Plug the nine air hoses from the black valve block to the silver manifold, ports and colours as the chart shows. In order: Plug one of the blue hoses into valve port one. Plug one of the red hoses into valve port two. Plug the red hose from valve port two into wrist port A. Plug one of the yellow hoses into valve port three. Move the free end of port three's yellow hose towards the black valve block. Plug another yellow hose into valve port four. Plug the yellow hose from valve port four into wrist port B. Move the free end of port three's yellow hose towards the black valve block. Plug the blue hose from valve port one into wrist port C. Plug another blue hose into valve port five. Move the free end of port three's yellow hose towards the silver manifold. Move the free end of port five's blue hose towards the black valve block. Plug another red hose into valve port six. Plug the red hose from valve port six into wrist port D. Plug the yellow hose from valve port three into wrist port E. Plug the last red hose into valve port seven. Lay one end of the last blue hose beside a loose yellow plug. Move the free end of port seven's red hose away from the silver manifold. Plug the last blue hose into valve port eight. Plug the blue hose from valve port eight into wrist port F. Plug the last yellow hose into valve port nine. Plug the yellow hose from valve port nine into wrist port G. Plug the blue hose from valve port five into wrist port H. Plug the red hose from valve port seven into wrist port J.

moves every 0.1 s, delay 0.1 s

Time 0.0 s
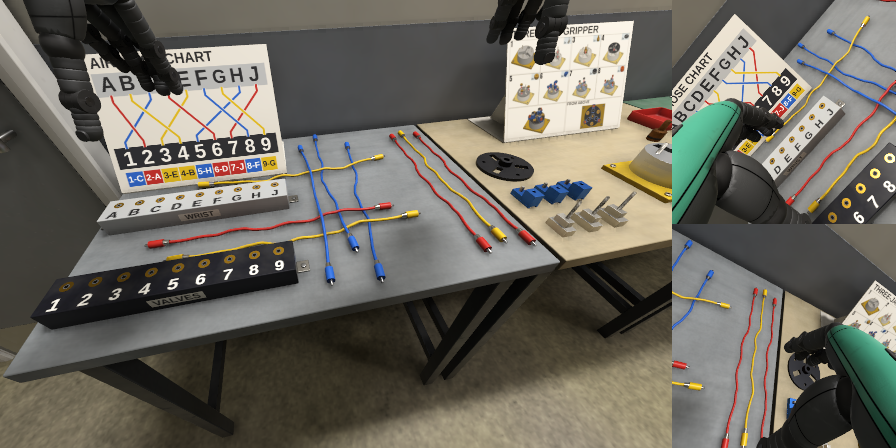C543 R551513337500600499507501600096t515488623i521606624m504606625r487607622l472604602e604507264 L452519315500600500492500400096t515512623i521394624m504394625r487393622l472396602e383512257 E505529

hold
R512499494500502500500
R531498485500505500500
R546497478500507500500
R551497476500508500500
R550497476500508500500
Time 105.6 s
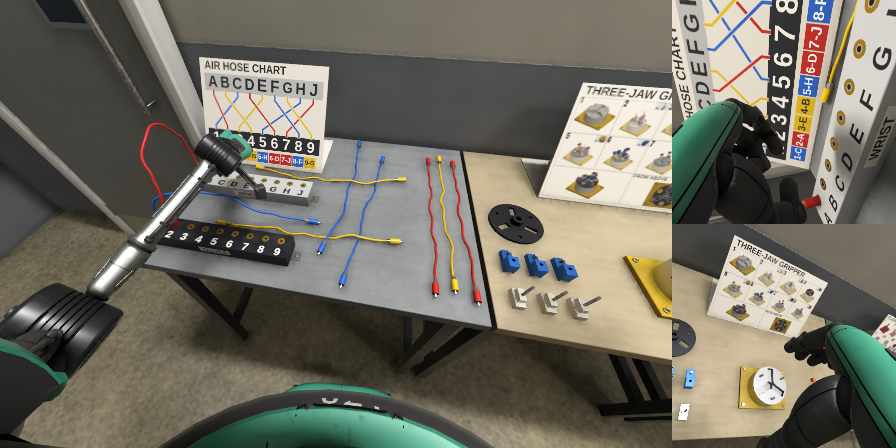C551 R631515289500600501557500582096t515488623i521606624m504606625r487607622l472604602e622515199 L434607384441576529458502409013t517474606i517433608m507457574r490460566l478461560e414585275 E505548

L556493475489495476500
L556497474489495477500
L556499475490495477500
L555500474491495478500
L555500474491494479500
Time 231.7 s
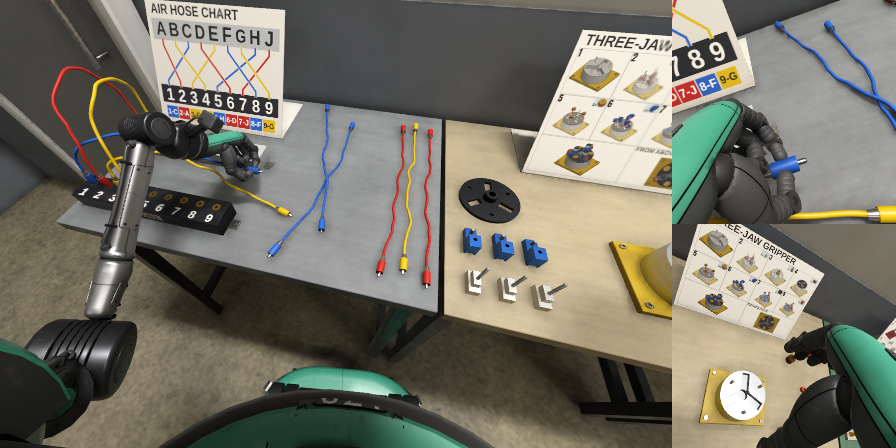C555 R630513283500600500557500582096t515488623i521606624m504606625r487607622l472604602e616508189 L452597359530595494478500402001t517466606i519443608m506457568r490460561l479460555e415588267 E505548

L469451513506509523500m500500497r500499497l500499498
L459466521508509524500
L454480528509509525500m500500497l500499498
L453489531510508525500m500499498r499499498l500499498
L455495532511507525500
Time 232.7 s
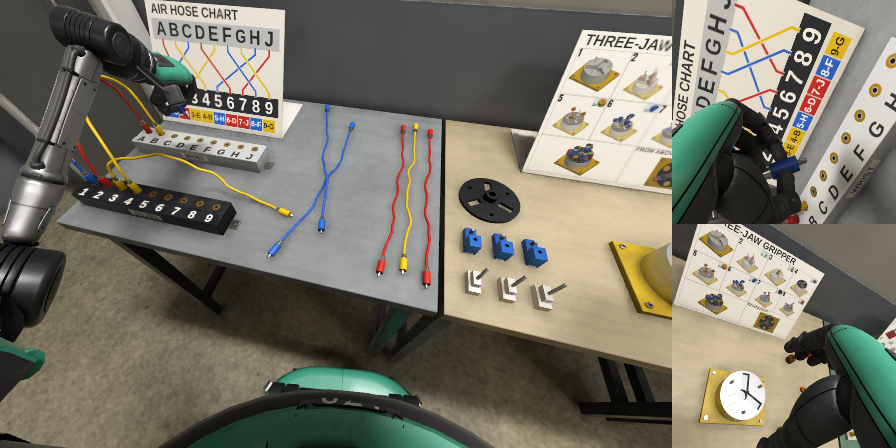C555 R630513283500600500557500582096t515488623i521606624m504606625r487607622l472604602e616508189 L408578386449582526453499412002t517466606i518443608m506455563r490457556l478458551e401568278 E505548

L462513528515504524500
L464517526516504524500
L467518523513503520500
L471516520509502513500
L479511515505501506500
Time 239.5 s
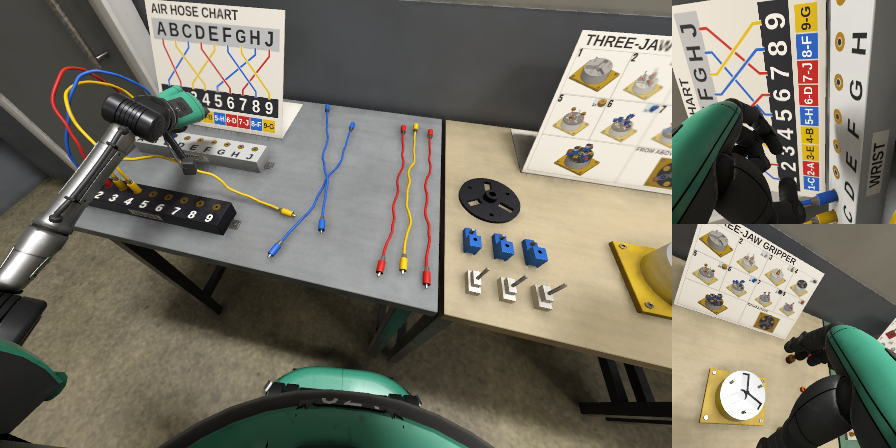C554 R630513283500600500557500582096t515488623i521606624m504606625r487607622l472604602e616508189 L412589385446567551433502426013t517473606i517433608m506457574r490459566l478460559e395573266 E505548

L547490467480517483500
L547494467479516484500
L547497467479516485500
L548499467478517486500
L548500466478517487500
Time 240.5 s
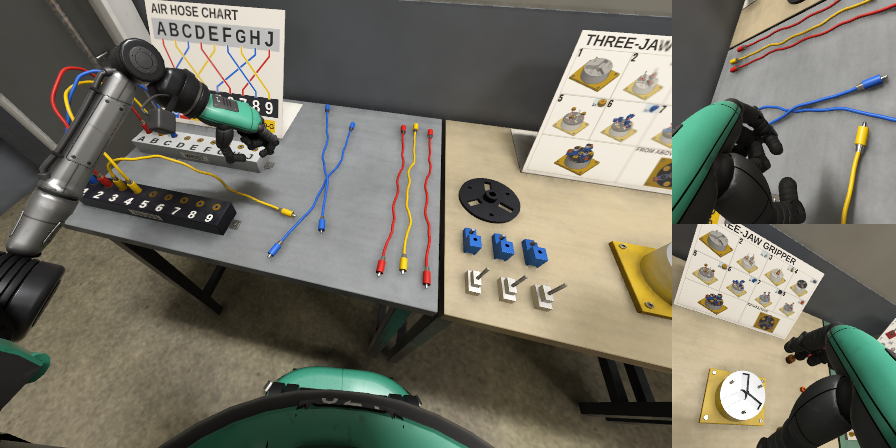C555 R630513283500600500557500582096t515488623i521606624m504606625r487607622l472604602e616508189 L465588347502600493403500476013t517473606i517433608m506457574r490459566l478460559e404571278 E505548

L547510469475517495500
L542522472475516497500
L536533475476516498500
L528539481482512499500
L521536486488507499500
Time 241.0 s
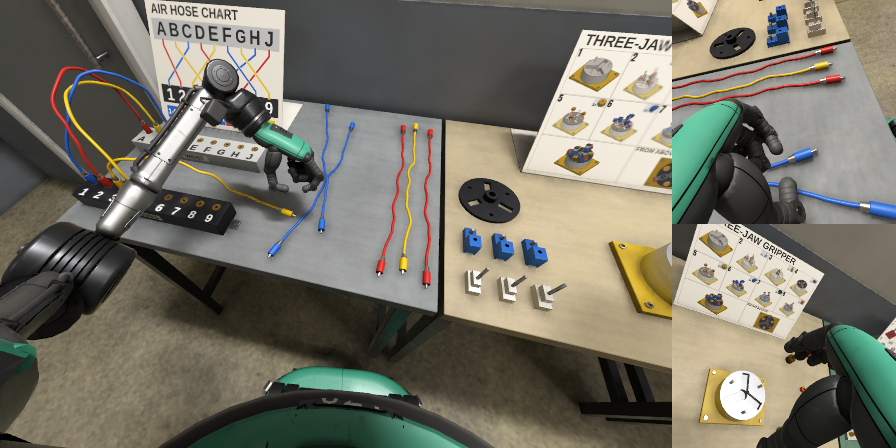C555 R630513283500600500557500582096t515488623i521606624m504606625r487607622l472604602e616508189 L483602334499590457400500501013t517473606i517433608m506457574r490459566l478460559e420575286 E505548

L512523492495503500500
L504509496
hold
hold
hold
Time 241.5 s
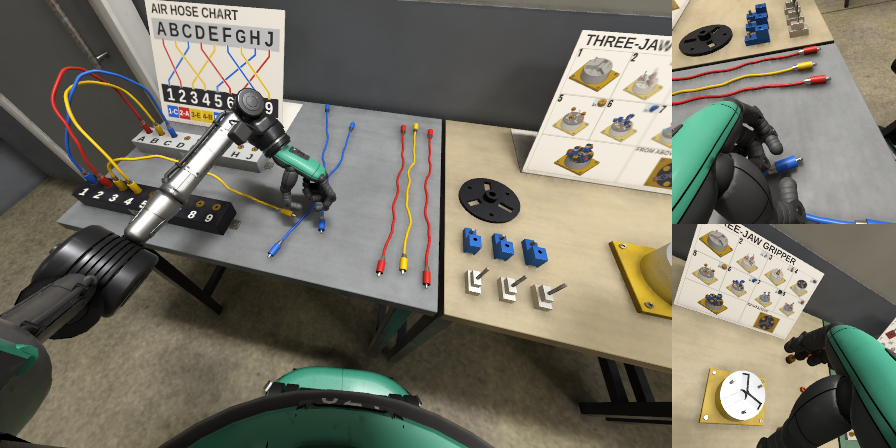C555 R630513283500600500557500582096t515488623i521606624m504606625r487607622l472604602e616508189 L485606332498589454400500503013t517473606i517433608m506457574r490459566l478460559e423577286 E505548

L510513499499500500500
L518525498
L519529497
L512524499
L505519499
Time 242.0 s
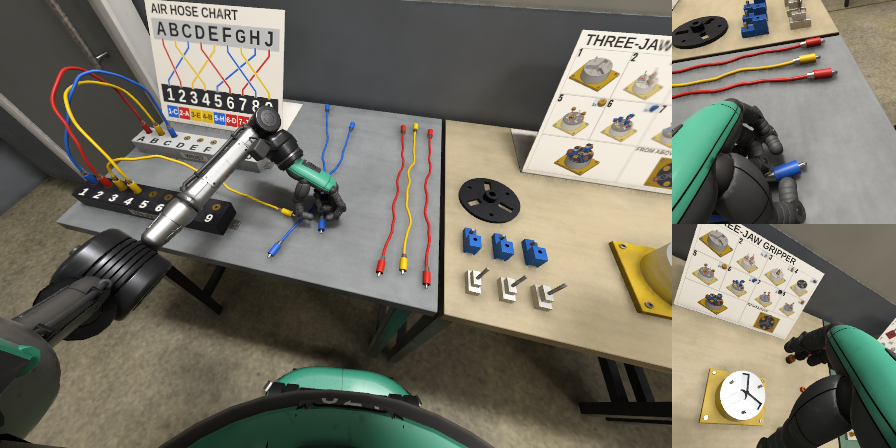C555 R630513283500600500557500582096t515488623i521606624m504606625r487607622l472604602e616508189 L491617331498588453400500503013t517473606i517433608m506457574r490459566l478460559e427579286 E505548

L501516499
L500509500
L500504500m500500501
L500502500t500500501
hold
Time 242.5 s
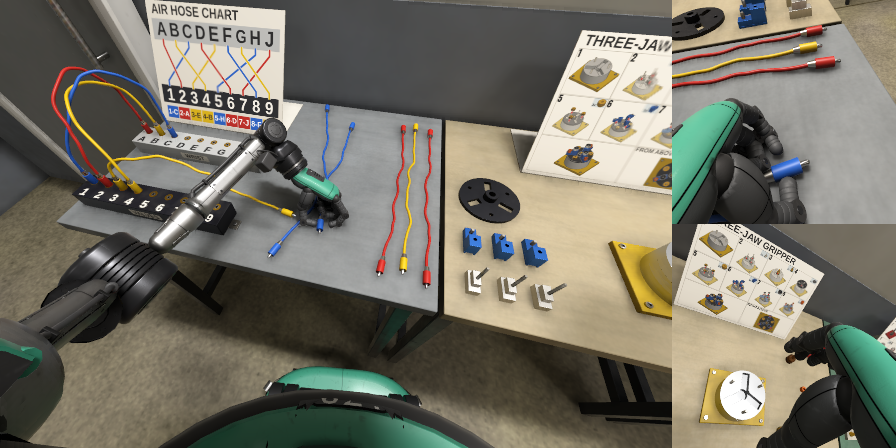C554 R630513283500600500557500582096t515488623i521606624m504606625r487607622l472604602e616508189 L492620331498589454400500503013t518473606i517433607m506457574r490459566l478460559e428580286 E505548

hold
Lt500495501i501504501
hold
Li500505500
Lt499502500i500505500
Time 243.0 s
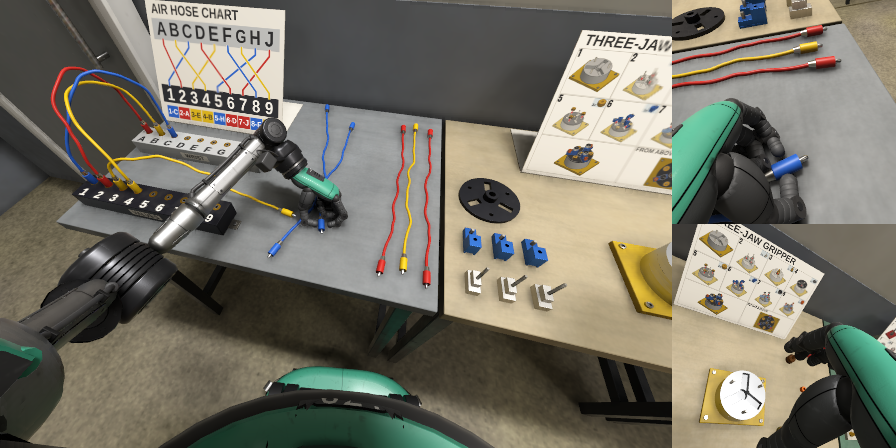C554 R630513283500600500557500582096t515488623i521606624m504606625r487607622l472604602e616508189 L492620332498589454400500503007t519469607i518438608m506457574r490459566l478460559e428580285 E505548

Li500505500
Li501505500
Li501505500
Li500504500
Lt499500500i499500500
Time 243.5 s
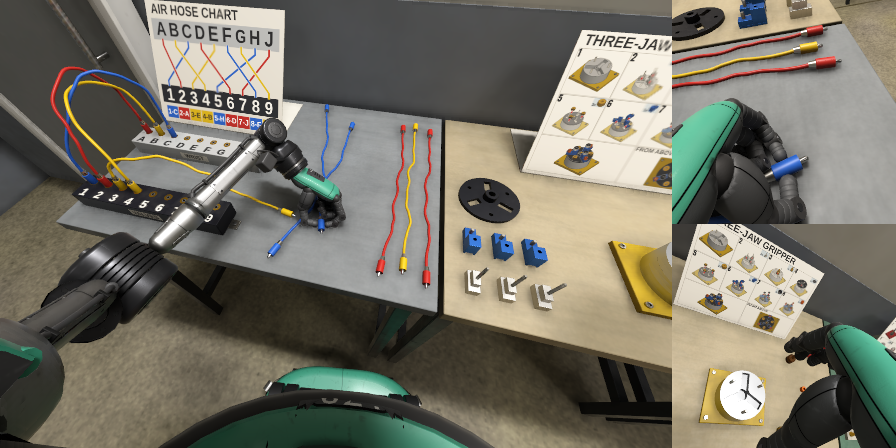C554 R630513283500600500557500582096t515488623i521606624m504606625r487607622l472604602e616508189 L492620331498589454400500503006t518471606i519444608m506457574r490459566l478460559e428580285 E505548

Lt500491497i501506496m500500498r500500499l500500499
Lt501483493i503514491m500500497r500500497l500500497
Lt502477488i504519486m500500497l501500497
L500489500t501480489i504519487m500500497r500500497
L499467499501501500500t502479488i505521486m500500497r500500497l501499498
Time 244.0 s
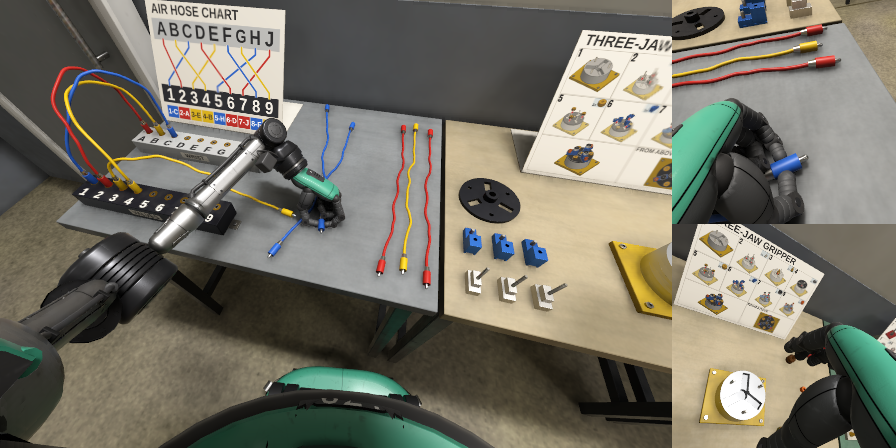C555 R630513283500600500557500582096t515488623i521606624m504606625r487607622l472604602e616508189 L492617331498589454400500503001t518467605i519443607m506456571r490459562l479460556e428580285 E505548

L499447499504502499500t502481490i504521487m500500497l501499498
L497440498507502499500t502486492i504518489m500500497r500500497l500500498
L497440497510503499500t502483490i505520486m500500497r500500497l500500498
L496441497512504500500t502481488i505522484m500500497l500500498e486482509
L497442497513505499500t502480487i505522483m500500497r500499497l500499498e484476512
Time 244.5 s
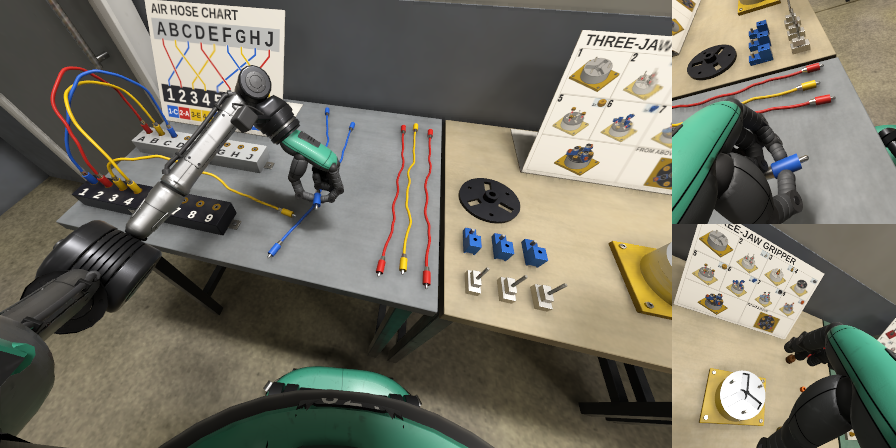C555 R630513283500600500557500582096t515488623i521606624m504606625r487607622l472604602e616508189 L491591331498594467400500507001t518466606i518443608m507456566r490460559l479460553e423574289 E505548

L496442497514505499500m500500497l500499498e485474512
L497442496514505498500m500499498e485471512
L497442496514504498500t502482489i505521484m500499498r499499499l500499499e489471512
L497442496513504498500t502486491i504518487e489468511
L496442497513505498500t502486492i504518488r499499499e491466511
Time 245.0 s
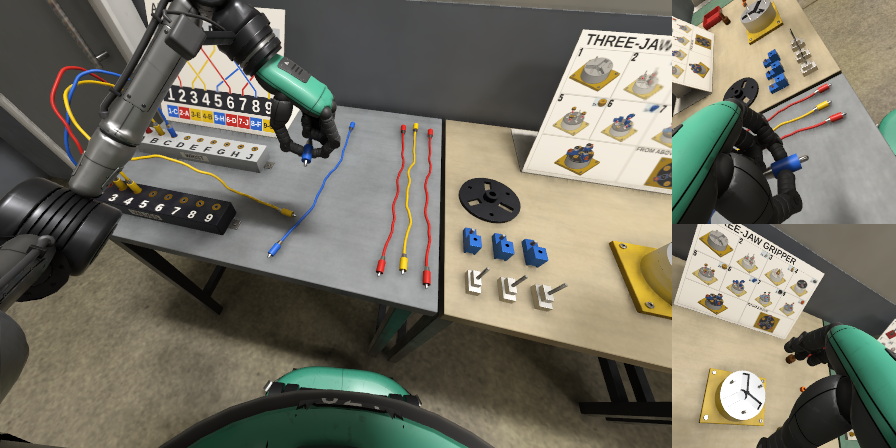C555 R630513283500600500557500582096t515488623i521606624m504606625r487607622l472604602e616508189 L489559330499600493401500516002t518466606i518443608m507455563r490458556l478458551e416559294 E505548

L495442496513505497500t501491495i503514491m500499499r500499499l500500499e493468510
L495444495514505497500t500493496i502512493e493468508
L490446492514507497500r500499499e489468503
L482450487513510497500i500513492r500499500e485471499
L476460482511513496500e479477492
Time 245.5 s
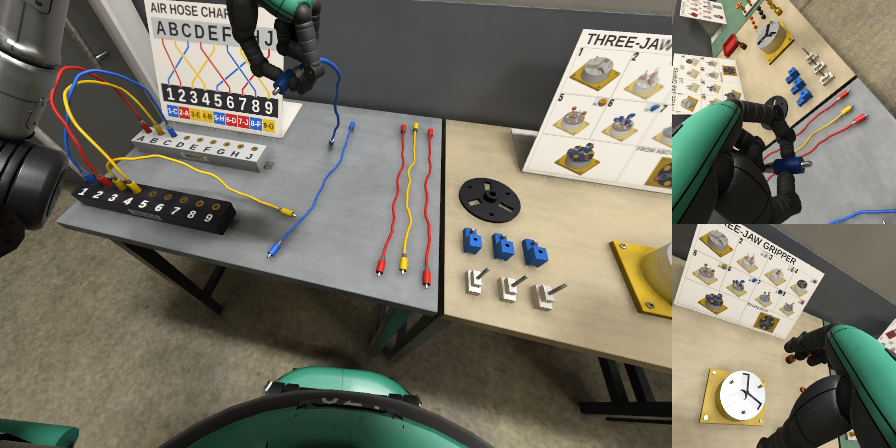C555 R630513283500600500557500582096t515488623i521606624m504606625r487607622l472604602e616508189 L485534328504599515404500527002t516466607i526445608m507454562r490457555l478458550e411543297 E505548

L473474480508516497500t504491494i495512491m500501501l500500501e476485488
L472485480506518497500t504488493i499515489e475488485
L472494480505519497500t504486492i501517488e476497484
L473498481505519497500t503484490i503519486e479502484
L474501481504519497500t503482489i505521485e479501482
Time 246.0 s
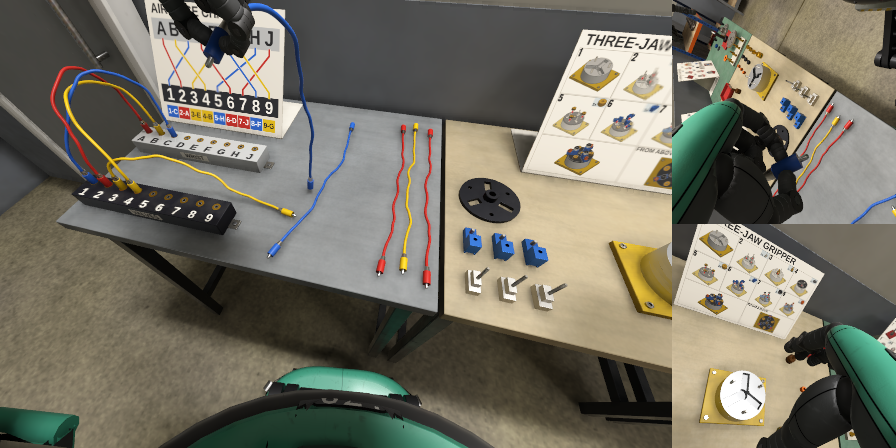C555 R630513283500600500557500582096t515488623i521606624m504606625r487607622l472604602e616507189 L472526318516596525416500554002t519466606i519444608m507455563r490457556l478458551e399538290 E505548

L474502481504520497500t502480487i505522483l501500500e479500480
L473502481504520496500e481502481
L473503482503519496500
L473504482503519496500t502480488
L472507483503519496500
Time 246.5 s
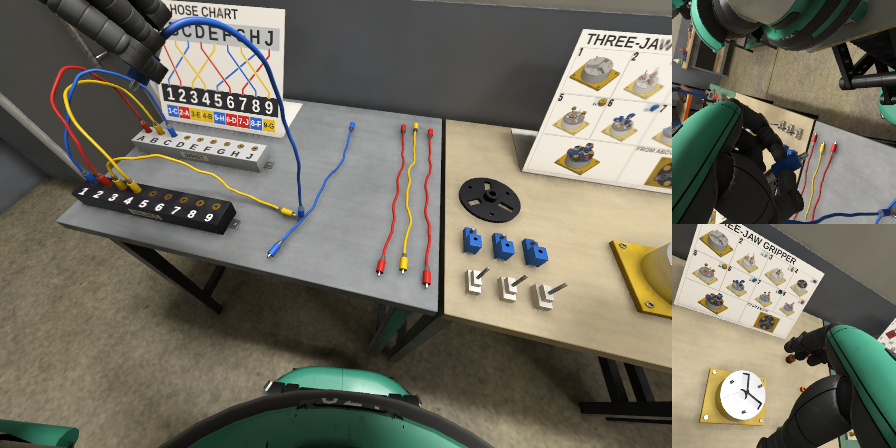C555 R630512283500600500557500582096t515488623i521606624m504606625r487607622l472604602e616507189 L458526307532591524441500581001t519466606i519444608m507455563r490457556l478458551e390540280 E505548

L470511483502520495500
L467521485502517495500
L464532489502513494500e474506453
L467540494502508495500e475504449
L474542500502503496500e481501454
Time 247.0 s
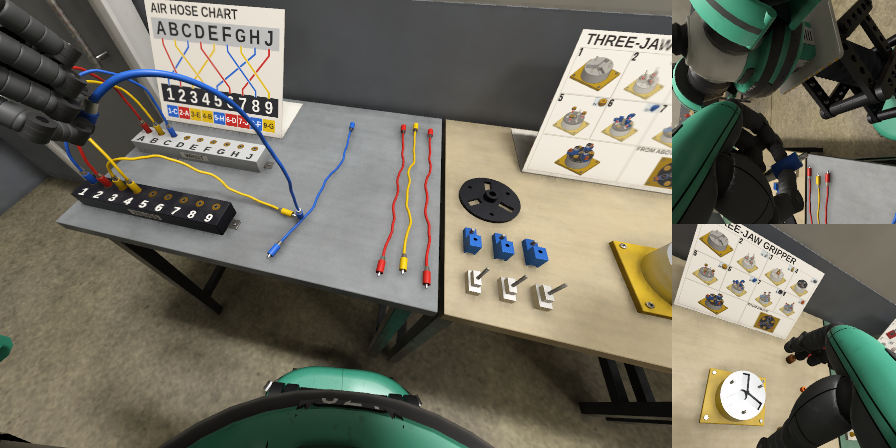C554 R630513283500600500557500582096t515488623i521606624m504606625r487607622l472604602e616508189 L443540302546586520461500592001t519466606i519444608m507455563r490457556l478458551e379543262 E505548

L480543505501498497500e491512467
L481545511501496496500e497521474
L479548515502494495500e500524476
L477544518503490495500e503526478
L477536519503485495500e507531480
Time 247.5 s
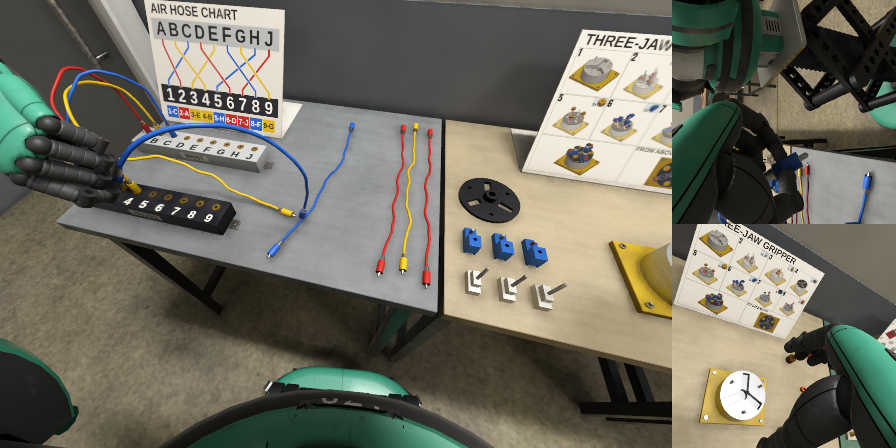C555 R630513283500600500557500582096t515488623i521606624m504606625r487607622l472604602e616508189 L432562309551581529450500587001t519466606i519444608m507455563r490457556l478458551e377553247 E505548

L479527518503482495500e510532482
L482520516504481495500e508524481
L485514515504481496500e507519481
L486512514504480496500e508519482
L486510515505480496500
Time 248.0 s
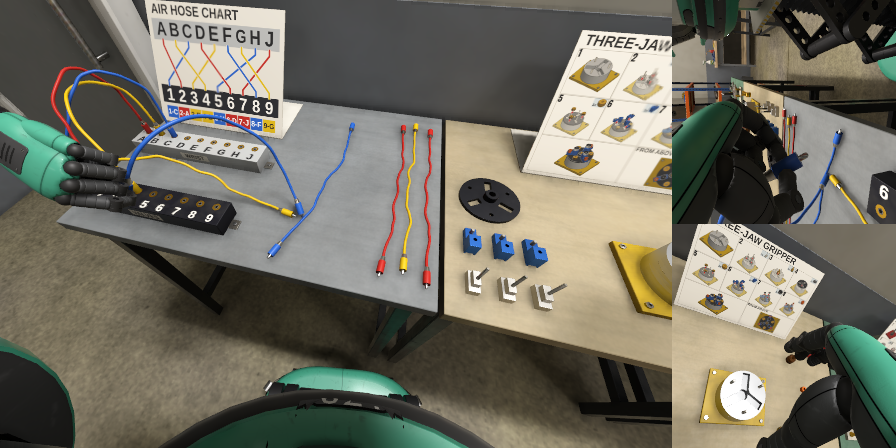C555 R630513283500600500557500582096t515488623i521606624m504606625r487607622l472604602e616508189 L424570317546575548427501568001t519466606i519444608m507455563r490457556l478458551e382566239 E505548

L485509514505481496500
L485508515506481497500
L486508515506481497500
L487507515506481498500t501483490i505521484
L486507515506481498500
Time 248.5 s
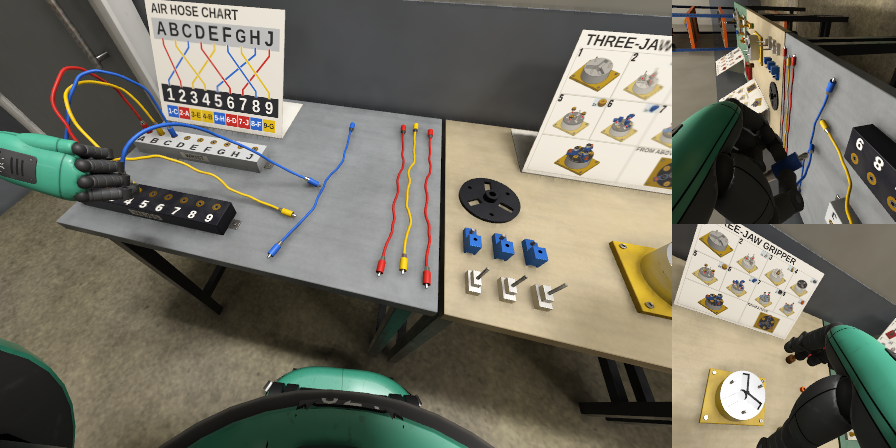C555 R630513283500600500557500582096t515488623i521606624m504606625r487607622l472604602e616508189 L415575326528566569407500538002t519466606i519444608m507455563r490457556l478458551e388575232 E505548

L486507515506481498500t500487493i504517488m500499499
L486507515506481498500t500489494i503515489
L486507514507481499500t500487493i504517488
L486508515507481499500t501484491i504519486
L486508515507481500500t502482490i505521484m500501501
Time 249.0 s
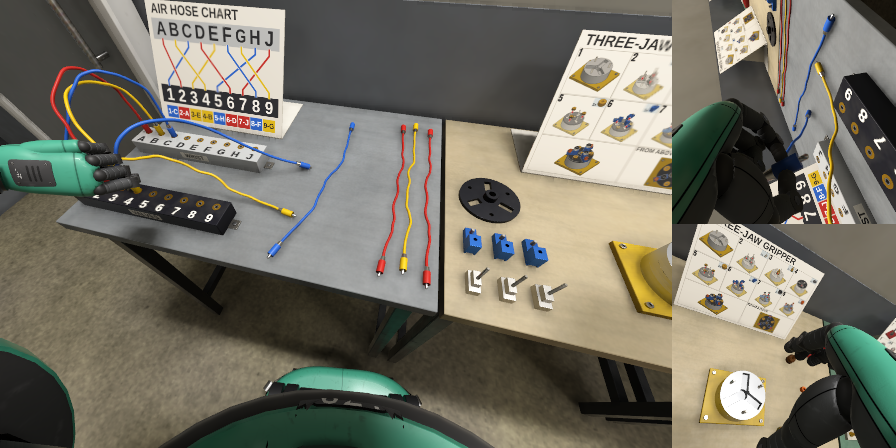C555 R630513283500600500557500582096t515488623i521606624m504606625r487607622l472604602e616508189 L407578334505557582400500506002t518466606i519444608m507454562r490457556l478458551e395582226 E505548

L486509516507480500500t502480488i505522482e513510489
L486510516507480500500
L486512518507481501500
L484518521506482501500
L483525525505484501500
